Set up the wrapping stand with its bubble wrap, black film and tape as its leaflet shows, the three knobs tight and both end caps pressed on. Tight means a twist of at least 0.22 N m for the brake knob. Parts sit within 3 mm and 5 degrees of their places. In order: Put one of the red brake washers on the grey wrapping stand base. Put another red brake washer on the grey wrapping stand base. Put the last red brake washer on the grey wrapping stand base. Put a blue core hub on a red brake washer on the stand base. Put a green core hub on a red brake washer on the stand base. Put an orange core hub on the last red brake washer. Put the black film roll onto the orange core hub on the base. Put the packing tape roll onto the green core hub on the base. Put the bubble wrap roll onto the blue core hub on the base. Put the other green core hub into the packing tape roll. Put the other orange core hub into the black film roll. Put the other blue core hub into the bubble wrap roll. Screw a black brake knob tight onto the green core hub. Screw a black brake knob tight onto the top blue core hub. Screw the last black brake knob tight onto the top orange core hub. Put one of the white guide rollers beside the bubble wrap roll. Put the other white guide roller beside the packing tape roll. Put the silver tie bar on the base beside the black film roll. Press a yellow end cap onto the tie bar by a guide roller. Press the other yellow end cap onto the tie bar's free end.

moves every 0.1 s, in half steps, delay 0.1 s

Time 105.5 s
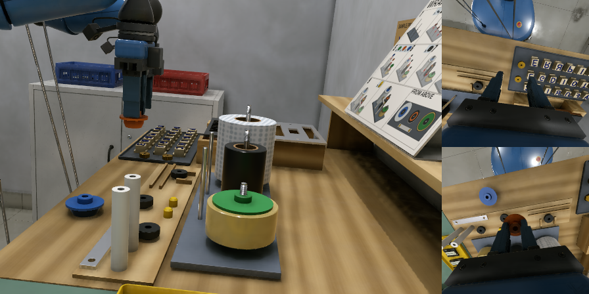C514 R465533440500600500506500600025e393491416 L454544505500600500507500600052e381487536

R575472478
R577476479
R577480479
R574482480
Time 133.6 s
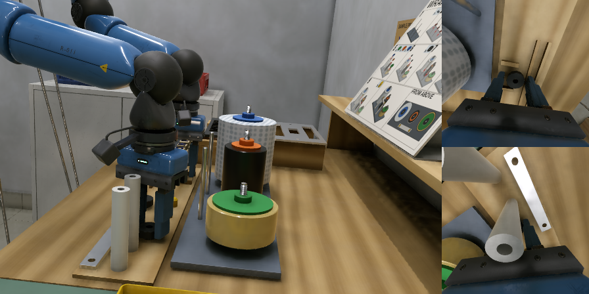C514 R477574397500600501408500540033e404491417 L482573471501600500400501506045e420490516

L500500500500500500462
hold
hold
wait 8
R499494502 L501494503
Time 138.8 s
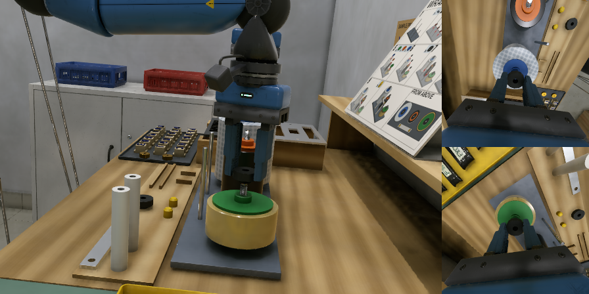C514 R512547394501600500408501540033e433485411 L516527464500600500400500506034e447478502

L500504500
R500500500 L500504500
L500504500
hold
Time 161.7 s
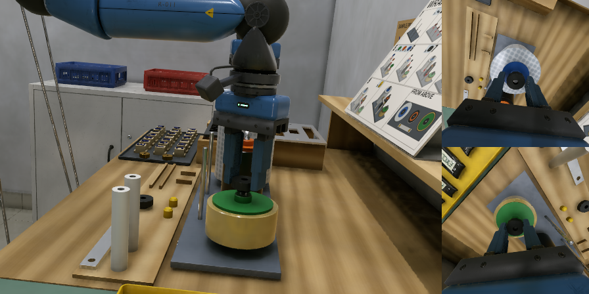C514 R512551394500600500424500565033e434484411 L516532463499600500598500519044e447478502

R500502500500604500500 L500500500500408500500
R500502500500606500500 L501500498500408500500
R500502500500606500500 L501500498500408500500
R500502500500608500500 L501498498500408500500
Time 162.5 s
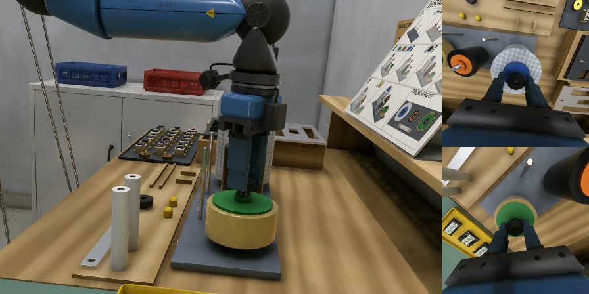C514 R512551394500600500577501564033e434484411 L516532463500600500486500599044e447478502

R499500502500606500500 L499500502500408500500
R499500502500606500500 L499500502500408500500
R499500502500606500500 L499500502498408499500
R499500502500606500500 L499500502498406499500
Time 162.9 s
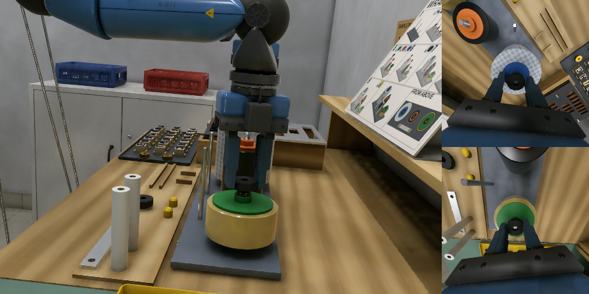C514 R512551394500600500600500498033e434484411 L516532463500600500431500572044e447479503

R499500502500606500500 L501498503500406500500
R500498500500606500500 L502498501500408500500
R500498500500606500500 L500498500500408500500
R501498503500604500500 L500500500500410500500
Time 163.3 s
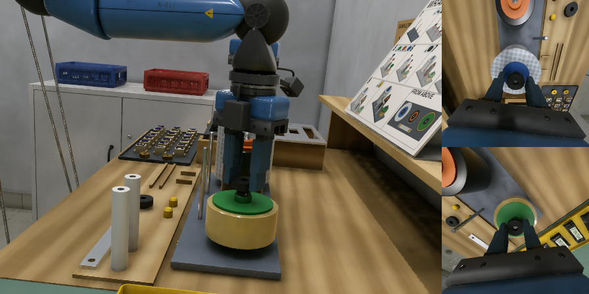C514 R512551394500600500567500426033e434484411 L516532463500600499400501509044e446479503

R501498503500588500500 L500500500500424500500
R501498503502568501500 L500500500500442500500
R499498502502538501500 L500500500500468500500
R500498500500512500500 L500500500500490500500
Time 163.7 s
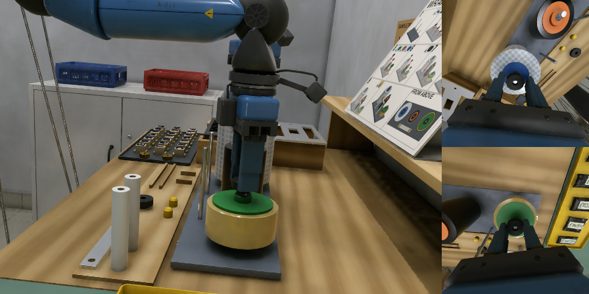C514 R512551394500600500513500401033e434484411 L516532463501600500409500458044e447479503

hold
L499498502500500500500
R502498501500500500514 L499498502500500500460
R502498501500500500511 L500500500500500500460
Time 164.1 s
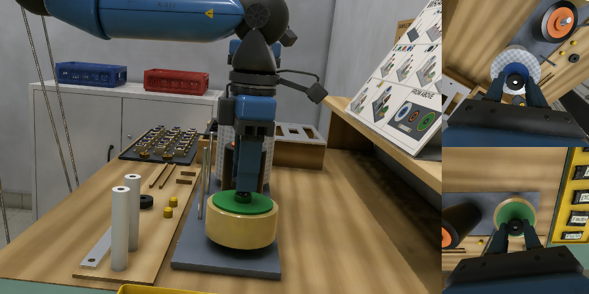C514 R512551394500600500511500401033e434484411 L516532463501600500410500456044e447479503

L500500500500500500460
hold
R497500501
L500500500500500500490
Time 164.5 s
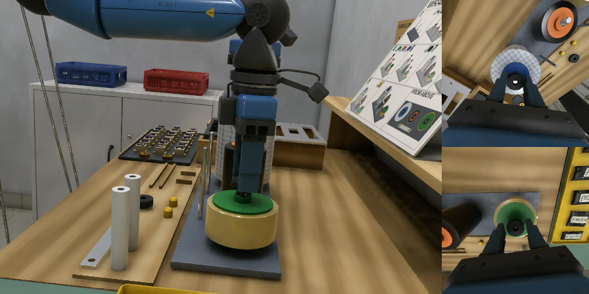C514 R512551394500600500511500401044e434484411 L516532463500600500410500456034e447479503

L500500500500500500490
R500500500 L500500500500500500490
hold
hold
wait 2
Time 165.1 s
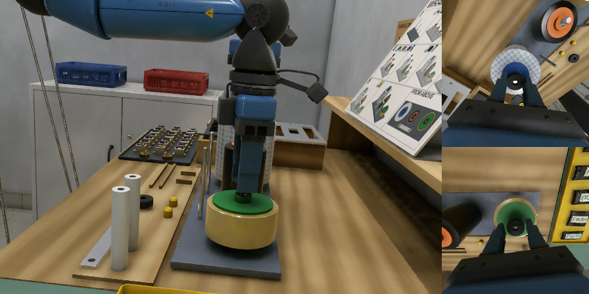C514 R512551394500600500511500401044e434484411 L516532463501600500410500456034e447479503

R500500500500474500500 L500500500500526500500
R500500500500444500500 L500500500500556500500
R500500500500422500500 L500500500500578500500
R500500500500406500500 L500500500500594500500
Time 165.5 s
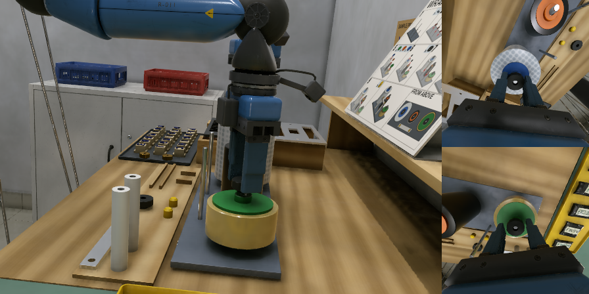C514 R512551394500600500547500412044e434484411 L516532463500600500400500492034e447479503

R500500500502398501500 L500500500500602500500
R500500500502398501500 L500500500500604500500
R500500500500398500500 L502500501500602500500
R500500500500398500500 L502500501500602500500
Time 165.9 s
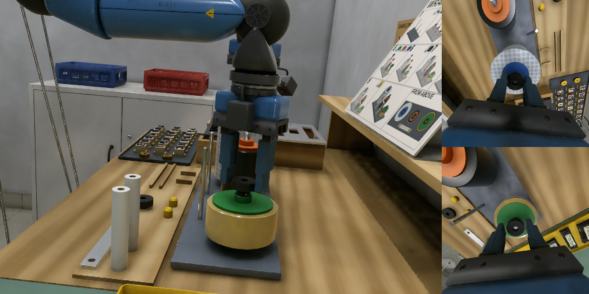C514 R512551394499600500596501471044e434484411 L516532463500600499424500565034e447479503

R500498500500398500500 L502500501500602500500
R501498498500398500500 L503500499500602500500
R500500500500398500500 L503500499500602500500
R502502501500398500500 L503500499500604500500
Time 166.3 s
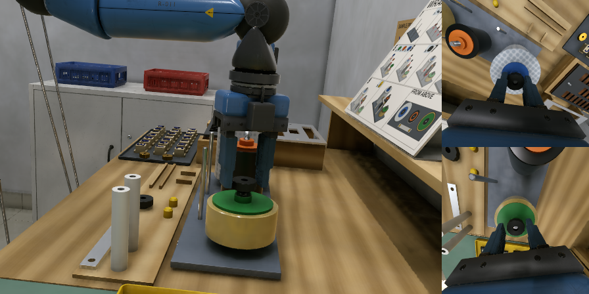C514 R512550394500600500588501548044e434484411 L516532464499600500493500600034e447479503

R502502501500398500500 L503500499500602500500
R503500499500396500500 L503500499500602500500
R501498498500396500500 L503500499500604500500
R501498498500398500500 L503500497498604499500
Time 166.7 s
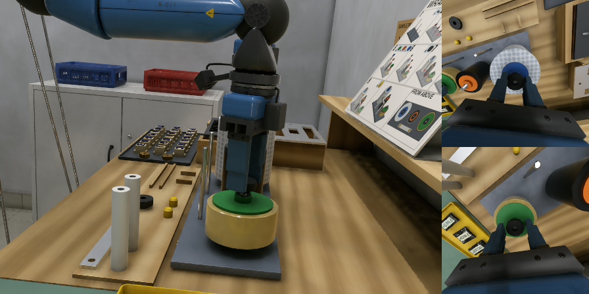C514 R512551394500600499527501596044e434484411 L516532464499600500566500575034e447478502

R500500500500398500500 L502500496498602499500
R500502500500398500500 L502500496498602499500
R501502498500398500500 L502498496500602500500
R501500498500398500500 L502498496500602500500
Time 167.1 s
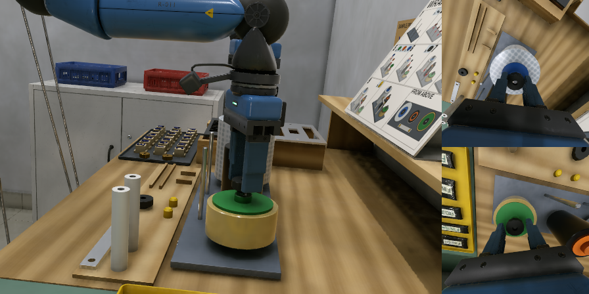C514 R512551394501600500451500587044e434484411 L516532464499600501600501506034e447478502

R500500500500398500500 L500498496498604499500
R500500500500398500500 L500498496498604499500
R498500499500396500500 L499498497500604500500
R498498499500398500500 L497498497500602500500
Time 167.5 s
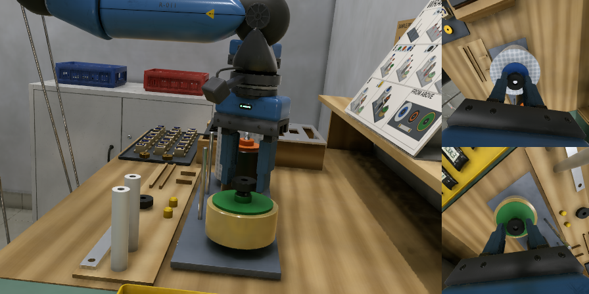C514 R512551394500600500403500526044e434484411 L516532464500600501574501432034e447479502

R498498499500398500500 L497498497499602502500
R498498499500400500500 L497498497499600502500
R497500501501414498500 L497498497500586500500
R498500499501434498500 L497498497500566500500
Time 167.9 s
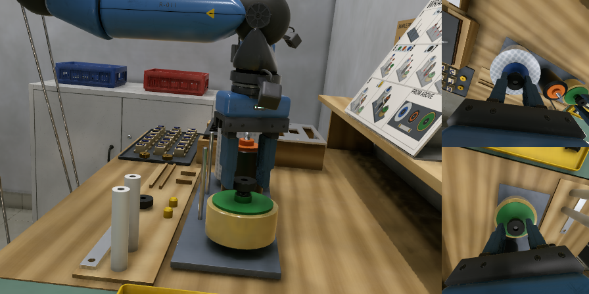C514 R512551394500600501411501454044e434484411 L516532464501600501510501400034e447479502

R498498499500464500500 L498498499500536500500
R500498500 L498500499500512500500
hold
hold
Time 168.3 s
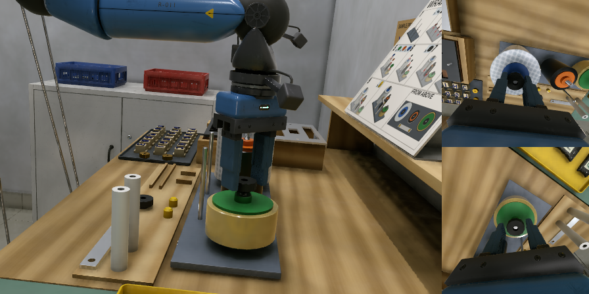C514 R512551394500600501420501441044e434484411 L516532464501600500493500400034e447479503

R498500499500500500460 L498500499500500500515
R498500499500500500460 L498500499500500500510
R500500500500500500460
R500498500500500500464
hold
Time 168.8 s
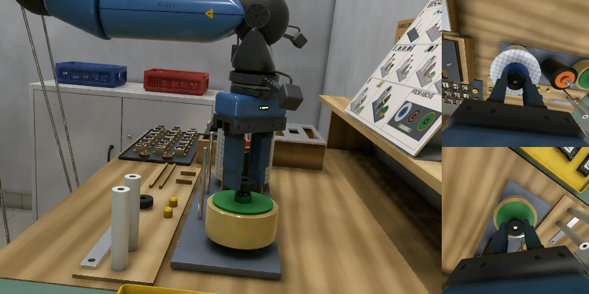C514 R512551394500600501420501441033e434484411 L516532463501600500493500400043e446479503

hold
hold
hold
R500498500500526500500 L500500500500472500500
R500498500500556500500 L500500500500444500500
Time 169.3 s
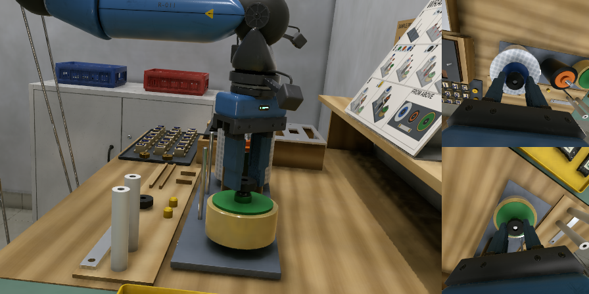C514 R512551394500600501418500443033e434484411 L516532463501600500496501400044e447479503

R500498500498580499500 L498500499500422500500
R500498500498594499500 L497498501500406500500
R500498500500600500500 L499498502500400500500
R500498500500602500500 L500500500500398500500
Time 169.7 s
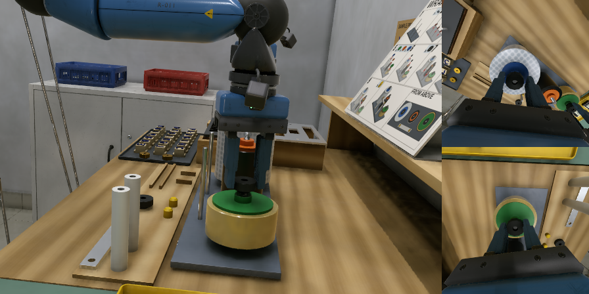C514 R512551394501600500400501503033e434484411 L516532463500600501556500417044e447479502

R500498500500604500500 L500500500500396500500
R500498500500604500500 L500498500500396500500
R500498500500602500500 L500498500500398500500
R500498500500602500500 L498500499500398500500
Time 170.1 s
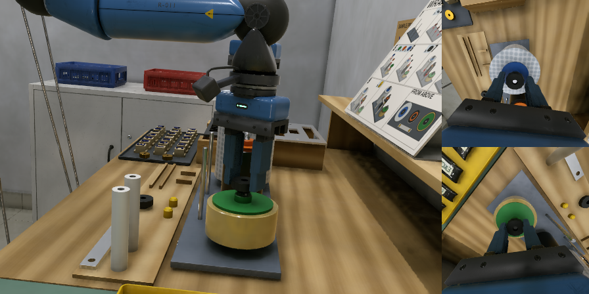C514 R512551394500600500433501574033e434484411 L516532463500600501599500483044e447478502

R500498500500602500500 L498500499500398500500
R500498500500602500500 L498500499500398500500
R500498500500604500500 L498498499500398500500
R500498500500604500500 L498500499500398500500
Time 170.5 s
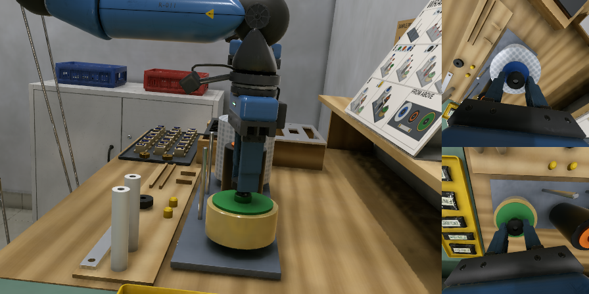C514 R512551394500600499505501600033e434484411 L516532463499600501582500558044e447478502

R500498500500602500500 L499500502498396499500
R500498500500602500500 L499500502498396499500
R499498502500604500500 L500498500500398500500
R499498502500602500500 L500498500500398500500
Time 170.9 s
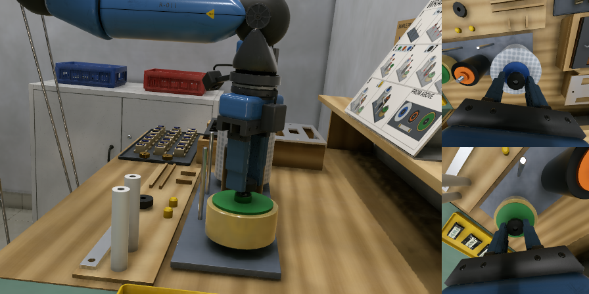C514 R512551394499600499575501566033e434484411 L516532463500600499516501599044e447479503

R500498500500602500500 L500500500500398500500
R500498500500602500500 L499500502500398500500
R500498500500604500500 L499500502500398500500
R499498502500604500500 L500500500500398500500
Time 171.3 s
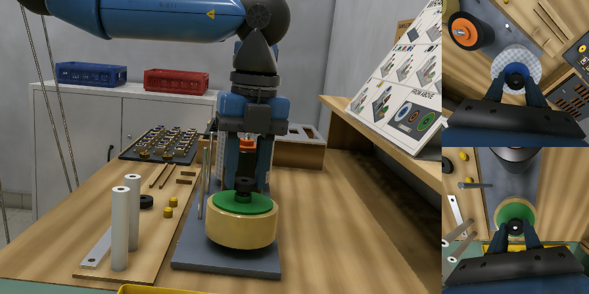C514 R512551394499600500599501483033e434484410 L516532463500600500433500574044e447479503

R499498502500602500500 L500500500500398500500
R499498502500602500500 L500498500500398500500
R500498500500602500500 L499498502498396499500
R502498501500600500500 L499498502498400499500
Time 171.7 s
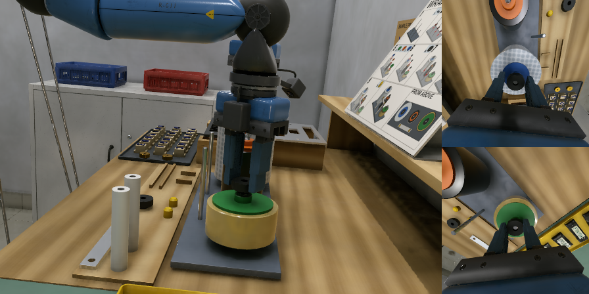C514 R512551394499600501565501424033e434484410 L516532463500600500401500514044e446479503

R502496501500586500500 L499500502500416500500
R500496500500566500500 L500498500500436500500
R500498500500536500500 L501498498500464500500
L500500500500488500500
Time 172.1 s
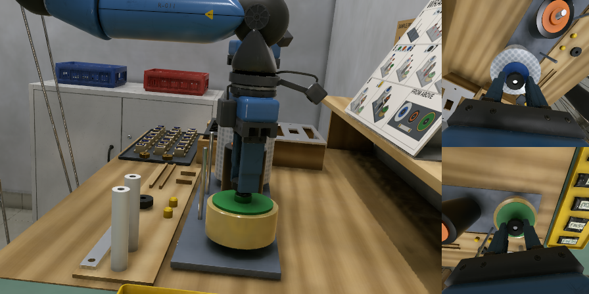C514 R512551394500600501513501401033e434484411 L516532463501600500409500458044e446479503

hold
R500498500500500500500
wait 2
R500498500500500500514 L500500500500500500460
R500498500500500500511 L500498500500500500460
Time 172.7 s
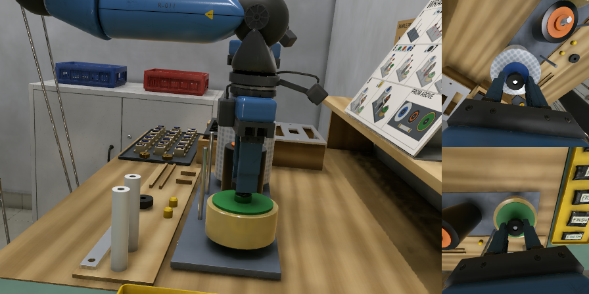C514 R512551394500600501511501401033e434484411 L516532463501600500410500456044e446479503

L500498500500500500460
hold
hold
L500500500500500500490
